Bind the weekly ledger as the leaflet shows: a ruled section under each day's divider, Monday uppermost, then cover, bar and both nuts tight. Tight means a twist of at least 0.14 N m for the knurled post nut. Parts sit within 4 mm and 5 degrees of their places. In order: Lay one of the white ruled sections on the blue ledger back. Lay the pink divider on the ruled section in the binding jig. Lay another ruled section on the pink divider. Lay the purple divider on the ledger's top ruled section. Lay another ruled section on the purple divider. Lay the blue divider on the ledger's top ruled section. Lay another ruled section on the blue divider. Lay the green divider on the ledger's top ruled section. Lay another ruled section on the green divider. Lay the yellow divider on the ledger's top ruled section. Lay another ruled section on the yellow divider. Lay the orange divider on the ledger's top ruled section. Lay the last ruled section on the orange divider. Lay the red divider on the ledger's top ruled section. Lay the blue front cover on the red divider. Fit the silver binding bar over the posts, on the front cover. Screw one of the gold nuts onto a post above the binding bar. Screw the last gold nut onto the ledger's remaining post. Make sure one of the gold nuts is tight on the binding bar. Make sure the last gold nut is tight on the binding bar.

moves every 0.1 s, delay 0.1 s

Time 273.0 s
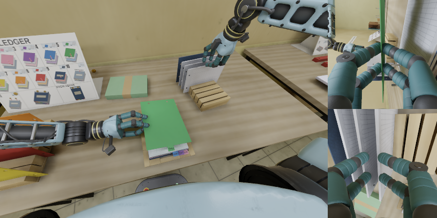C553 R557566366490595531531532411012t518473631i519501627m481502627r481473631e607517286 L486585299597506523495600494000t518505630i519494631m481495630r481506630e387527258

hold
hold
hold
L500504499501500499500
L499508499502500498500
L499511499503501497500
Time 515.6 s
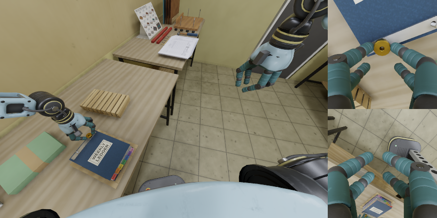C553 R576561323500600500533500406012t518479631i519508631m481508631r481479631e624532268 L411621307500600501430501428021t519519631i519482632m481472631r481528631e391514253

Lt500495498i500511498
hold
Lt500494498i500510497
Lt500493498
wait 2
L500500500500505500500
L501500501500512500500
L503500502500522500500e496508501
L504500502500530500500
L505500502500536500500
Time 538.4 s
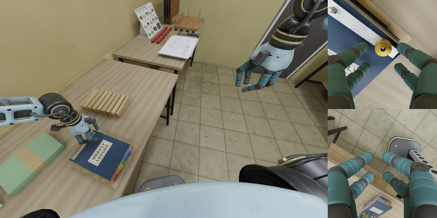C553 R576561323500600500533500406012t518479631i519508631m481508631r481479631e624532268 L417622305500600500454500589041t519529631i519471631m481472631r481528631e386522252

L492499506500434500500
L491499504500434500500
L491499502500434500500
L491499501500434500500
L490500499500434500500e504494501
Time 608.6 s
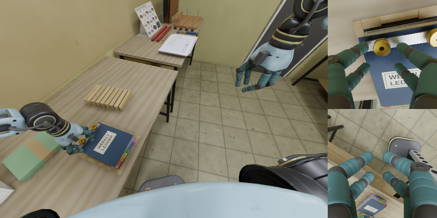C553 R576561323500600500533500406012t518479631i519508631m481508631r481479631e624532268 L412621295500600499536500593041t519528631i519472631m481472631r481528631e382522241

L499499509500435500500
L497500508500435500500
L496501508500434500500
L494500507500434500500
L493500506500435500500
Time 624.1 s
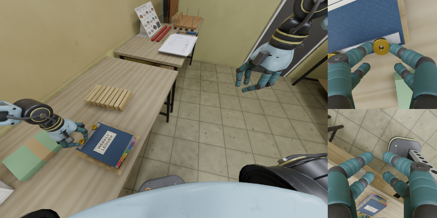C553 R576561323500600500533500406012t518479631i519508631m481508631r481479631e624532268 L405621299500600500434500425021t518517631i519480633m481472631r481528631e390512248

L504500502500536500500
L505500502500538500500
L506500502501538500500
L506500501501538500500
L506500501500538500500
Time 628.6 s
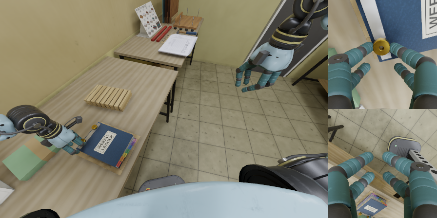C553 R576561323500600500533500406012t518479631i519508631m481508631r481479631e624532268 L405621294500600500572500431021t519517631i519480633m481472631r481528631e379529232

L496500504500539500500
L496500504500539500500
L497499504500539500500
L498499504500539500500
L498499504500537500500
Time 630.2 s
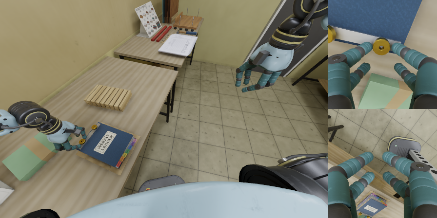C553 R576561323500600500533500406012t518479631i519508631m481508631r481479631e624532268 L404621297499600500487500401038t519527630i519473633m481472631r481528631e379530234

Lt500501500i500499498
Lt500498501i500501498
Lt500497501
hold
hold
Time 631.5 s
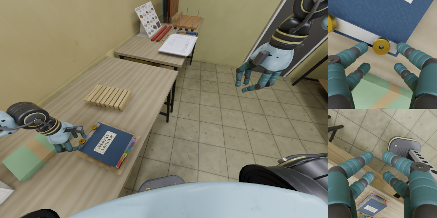C553 R576561323500600500533500406012t518479631i519508631m481508631r481479631e624532268 L404621295500600500521500402041t519528631i519471631m481472631r481528631e379530233

L506499491500435500500
L507500492500434500500
L509500493500433500500
L510500494500433500500
L511500496500433500500
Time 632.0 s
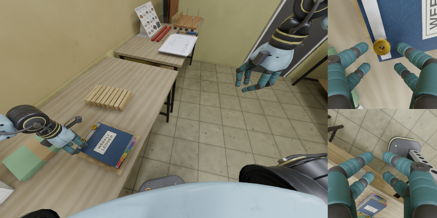C553 R576561323500600500533500406012t518479631i519508631m481508631r481479631e624532268 L407621293500600499590500456041t519528631i519471631m481472631r481528631e379529232

L511500498500433500500
L511500500500433500500
L510500502500433500500
L510500504500434500500
L508500506500434500500
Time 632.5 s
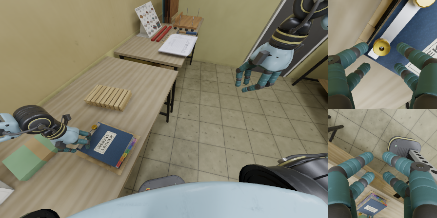C553 R576561323500600500533500406012t518479631i519508631m481508631r481479631e624532268 L410622293500600499590500544041t519528631i519471631m481472631r481528631e380527235

L507500507500433500500
L505500508500433500500
L504499509500433500500
L502499510501433500500
L500499509500433500500
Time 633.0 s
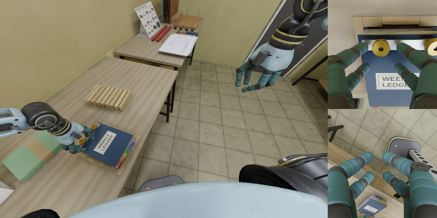C553 R576561323500600500533500406012t518479631i519508631m481508631r481479631e624532268 L412622296501600499519500598041t519528631i519471631m481472631r481528631e382524241

L498500509500434500500
L497500508500434500500
L494500507500434500500
L493499507500433500500
L491499505500433500500
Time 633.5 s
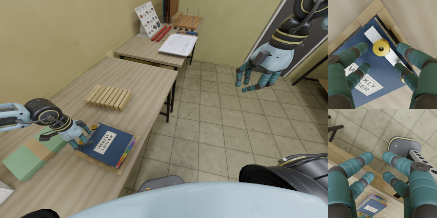C553 R576561323500600500533500406012t518479631i519508631m481508631r481479631e624532268 L411622299501600500434500575041t519528631i519471631m481472631r481528631e384521245

L490499504500433500500
L489499502500433501500
L489500501500433501500
L489500498500434501500
L490500497500435500500
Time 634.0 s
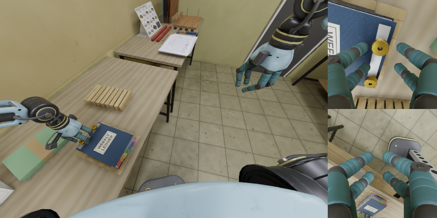C553 R576561323500600500533500406012t518479631i519508631m481508631r481479631e624532268 L407622301500600500400500493041t519528631i519471631m481472631r481528631e386518246

L491499495500444500500
L494499495500455500500
L496499496500472500500
hold
hold
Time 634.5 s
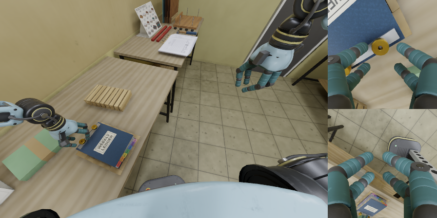C553 R576561323500600500533500406012t518479631i519508631m481508631r481479631e624532268 L405622300500600500420500440041t519528631i519471631m481472631r481528631e388515246

L500500499
hold
hold
Lt500488500i500508501
hold
Li500508500
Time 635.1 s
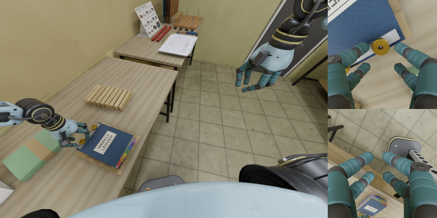C553 R576561323500600500533500406012t518479631i519508631m481508631r481479631e624532268 L405622300500600500421500439027t519520631i519476632m481472631r481528631e388515246

Li500510499
Li500510499
hold
Lt500498499
Lt500496498
hold
Lt500495498
Lt500495498
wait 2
L500500499500505500500
L501500500500512500500
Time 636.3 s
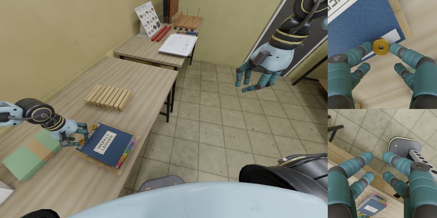C553 R576561323500600500533500406012t518479631i519508631m481508631r481479631e624532268 L405622300500600500420500439022t519517630i519479633m481472631r481528631e388515246

L503500501500523500500
L504500501500531500500
L505500501500536500500
L505499501500538500500
L506499500500539500500
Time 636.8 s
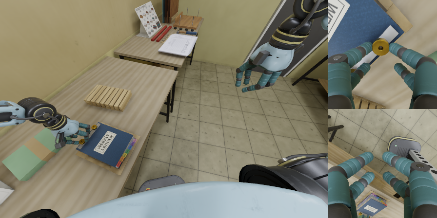C553 R576561323500600500533500406012t518479631i519508631m481508631r481479631e624532268 L407622300500600500403500475021t519516630i519479633m481472631r481528631e387517246

L506500500501539500500
L507500499501539500500
L507500498501539500500
L507499498500540500500
L507499497500540500500
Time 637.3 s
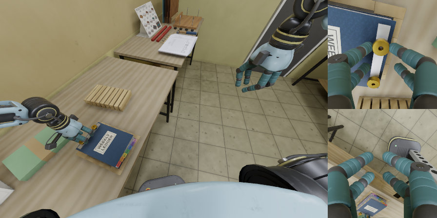C553 R576561323500600500533500406012t518479631i519508631m481508631r481479631e624532268 L409622300500600500404500528021t519517630i519479633m481472631r481528631e386519246

L506499497500539500500
L505499496500539500500
L505499496500539500500
L504499495500539500500
L504499495500539500500
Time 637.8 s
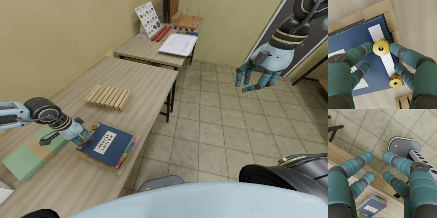C553 R576561323500600500533500406012t518479631i519508631m481508631r481479631e624532268 L411622299500600500432500574021t519517630i519479633m481472631r481528631e384520245

L503499494500539500500
L503499494500539500500
L502500493500539500500
L502500493501539500500
L501500493500539500500
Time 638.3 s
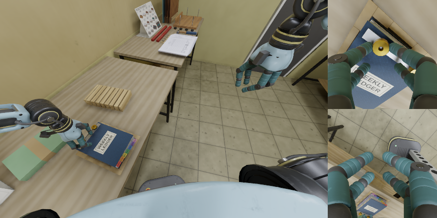C553 R576561323500600500533500406012t518479631i519508631m481508631r481479631e624532268 L412622298501600500480500598021t519517630i519479633m481472631r481528631e383522243

L501500492500539500500
L500500492500539500500
L499500492500539500500
L498499492500539500500
L498499493500539500500
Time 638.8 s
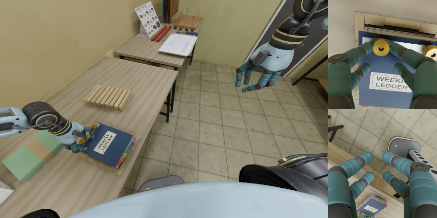C553 R576561323500600500533500406012t518479631i519508631m481508631r481479631e624532268 L412622295500600500533500594021t519517630i519480633m481472631r481528631e382524240

L497499493500539500500t500500501
L497499493500539500500
L496499494500539500500t500499502
L496500494500539500500t499497501
L496499495500539500500t499494500
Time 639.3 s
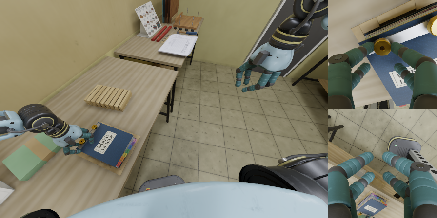C553 R576561323500600500533500406012t518479631i519508631m481508631r481479631e624532268 L411622294500600499577500564022t519519633i519481633m481472631r481528631e380525237

L495500496500540500500t499493497
L495500496500540500500
L495500496500539500500
L494500496500539500500
L494500497500539500500
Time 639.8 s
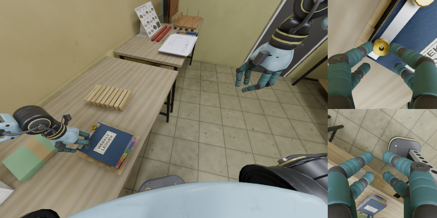C553 R576561323500600500533500406012t518479631i519508631m481508631r481479631e624532268 L409622293500600499599500516021t518517632i519480633m481472631r481528631e379527234

L494500498500539500500
L493500499500539500500
L493499499500539500500
L493499500500539500500
L494499501500539500500
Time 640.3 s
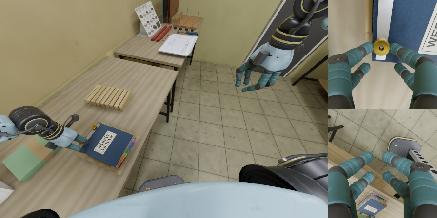C553 R576561323500600500533500406012t518479631i519508631m481508631r481479631e624532268 L407622293500600499593500463021t518517632i519480633m481472631r481528631e379529232

L494499502500539500500
L495499502500539500500
L495500503500539500500
L495500503500539500500
L495500504500540500500
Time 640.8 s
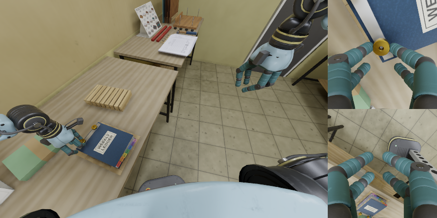C553 R576561323500600500533500406012t518479631i519508631m481508631r481479631e624532268 L405622294500600499560500420021t518517631i519480633m481472631r481528631e378530232

L496500504501540500500
L497500504501539500500
L497500504500539500500
L498499505500539500500
L499499505500538500500
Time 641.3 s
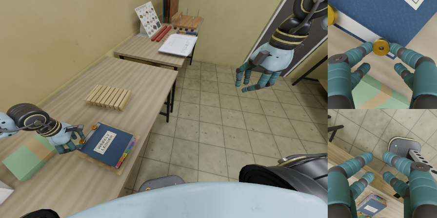C553 R576561323500600500533500406012t518479631i519508631m481508631r481479631e624532268 L404622296499600500511500401021t518517631i519480633m481472631r481528631e378530233

L500499504500533500500
L500499503500526500500
L500500501500517500500
hold
hold
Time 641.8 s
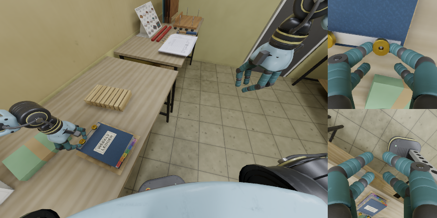C553 R576561323500600500533500406012t518479631i519508631m481508631r481479631e624532268 L404622297499600500477500403021t518517631i519480633m481472631r481528631e379530235

hold
hold
Lt500509500i500494500
Lt500514499i500490500
Lt500513499i500490500
L500499499t500510499i500494499
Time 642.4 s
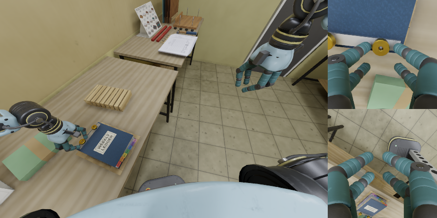C553 R576561323500600500533500406012t518479631i519508631m481508631r481479631e624532268 L404622297499600500476500403041t518528631i519472633m481472631r481528631e379530235

Lt500502500i500499498
Lt501498500i500501498
Lt501497501i500502499
hold
hold
Lt500499500
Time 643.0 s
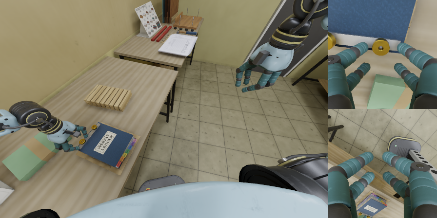C553 R576561323500600500533500406012t518479631i519508631m481508631r481479631e624532268 L404622297499600500476500403041t519529631i519472631m481472631r481528631e379530235

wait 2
L500500498500490500500
L500499496500477500500
L500499493500460500500
L501499490500447500500
L503500489500438500500
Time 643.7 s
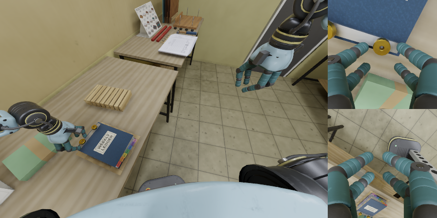C553 R576561323500600500533500406012t518479631i519508631m481508631r481479631e624532268 L404622296500600500510500401041t519528631i519472631m481472631r481528631e378530233

L505500489500434500500
L506499490500432500500
L508499491500432500500
L509499493500432500500
L510500495500432500500
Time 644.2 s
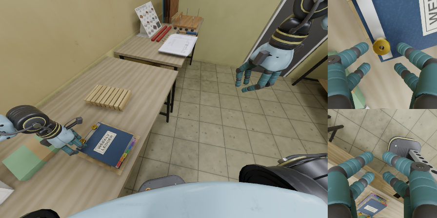C553 R576561323500600500533500406012t518479631i519508631m481508631r481479631e624532268 L406622293500600500585500448041t519528631i519472631m481472631r481528631e379529231

L511499498500432500500e503492507
L511499500500431500500
L511499502500431500500
L510500503500432500500
L509500505500432500500
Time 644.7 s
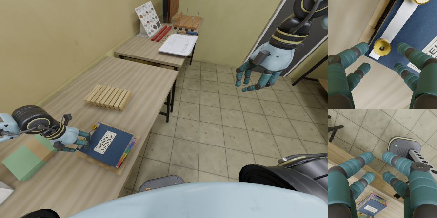C553 R576561323500600500533500406012t518479631i519508631m481508631r481479631e624532268 L410621293500600499592500538041t519528631i519472631m481472631r481528631e380526235

L508500506500432500500
L507500507500431500500
L505500508501432500500
L503500509501432500500
L501499510501432500500
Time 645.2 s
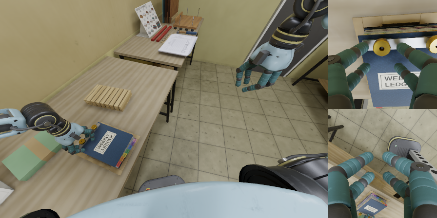C553 R576561323500600500533500406012t518479631i519508631m481508631r481479631e624532268 L412622296500600500524500597041t519528631i519472631m481472631r481528631e382524240

L499500510500432500500
L497500509500432500500
L495500508500431500500
L493499507500431500500
L491499506500432500500
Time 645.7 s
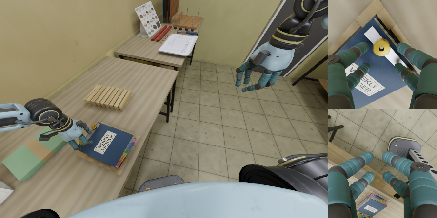C553 R576561323500600500533500406012t518479631i519508631m481508631r481479631e624532268 L411622299500600500436500577041t519528631i519472631m481472631r481528631e384521245

L490499504500432500500
L489499502500432500500
L489499501500432500500
L489499498500432500500
L490500497500434500500
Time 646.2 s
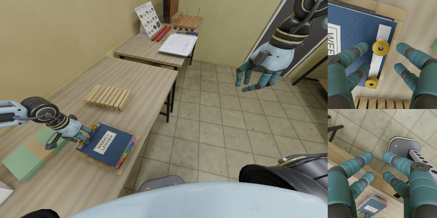C553 R576561323500600500533500406012t518479631i519508631m481508631r481479631e624532268 L408621300500600500400500494041t519528631i519472631m481472631r481528631e386518246

L491499496500442501500
L493499496500454501500
L496499496500471501500
L498499498500485500500
hold
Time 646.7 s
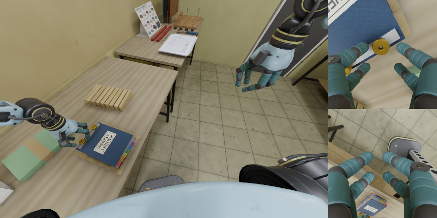C553 R576561323500600500533500406012t518479631i519508631m481508631r481479631e624532268 L405621300500600500421500439041t519528631i519472631m481472631r481528631e388514246

L500500499
hold
hold
Lt500488500i500508500
hold
Li500508500
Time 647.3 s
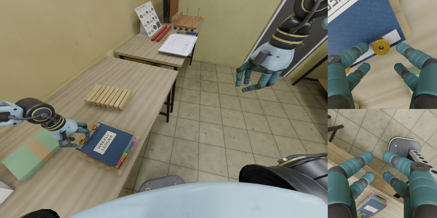C553 R576561323500600500533500406012t518479631i519508631m481508631r481479631e624532268 L405621300500600500422500438031t519522631i519475632m481472631r481528631e388515246

Li500509500
Lt500498500i500508500
Lt500497499i500509500
Lt499495498i500510498
Lt499494498i500510498
Lt499493498
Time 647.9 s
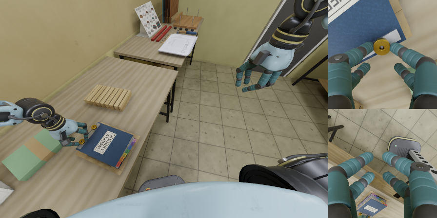C553 R576561323500600500533500406012t518479631i519508631m481508631r481479631e624532268 L405621300500600500422500438022t518518631i519480633m481472631r481528631e388515246

Lt500492497
hold
hold
L500500500500506500500
L502500500500513500500
L503500501500523500500
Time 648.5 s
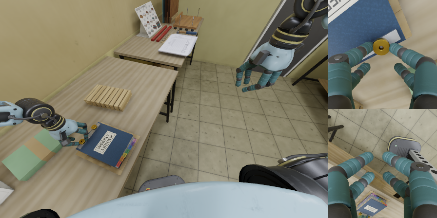C553 R576561323500600500533500406012t518479631i519508631m481508631r481479631e624532268 L405621300500600500420500440021t518517631i519480634m481472631r481528631e388515246

L504500502501531500500
L505500502501537500500
L506500501500539500500
L506500501500539500500
L507500500500539500500
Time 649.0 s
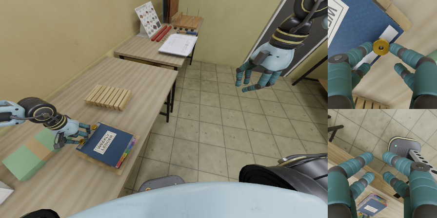C553 R576561323500600500533500406012t518479631i519508631m481508631r481479631e624532268 L407621301500600500402500480021t518517631i519480634m481472631r481528631e386517246

L507500500500539500500
L507500499500540500500
L506500498500540500500
L506500497501540500500
L506500496501539500500
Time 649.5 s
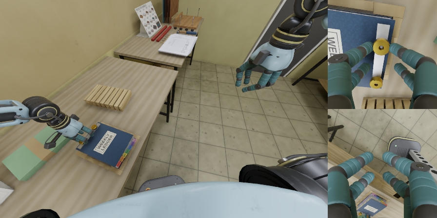C553 R576561323500600500533500406012t518479631i519508631m481508631r481479631e624532268 L409621301500600500406501534021t518517631i519480634m481472631r481528631e385519246

L506499496501539500500
L506499496500539500500
L505500495500539500500
L504500494500540500500
L504499494500540500500
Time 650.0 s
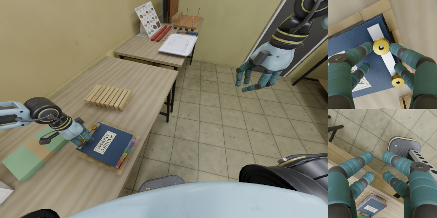C553 R576561323500600500533500406012t518479631i519508631m481508631r481479631e624532268 L411621299501600500437500577021t518517631i519480634m481472631r481528631e384521245

L503499493500540500500
L503499493501539500500
L502499492501539500500
L501500492500539500500
L500500492500539500500
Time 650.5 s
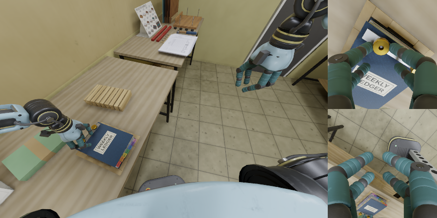C553 R576561323500600500533500406012t518479631i519508631m481508631r481479631e624532268 L412621297501600500486500599021t518517631i519480634m481472631r481528631e383522242

L500499492500539500500
L499499492500540500500
L498499492500540500500
L497500492500540500500
L497499493500539500500
